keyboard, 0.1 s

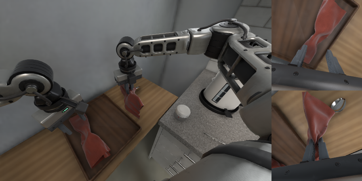R -32 351 351, 0 100 0, 88 0 47, 10. L -215 340 170, 0 100 0, -49 0 -87, 50. Base. Head -22 45. Camera 443, 0 71 71, 100 0 0

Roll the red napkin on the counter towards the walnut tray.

R> a3 f1 s3 q3 x1
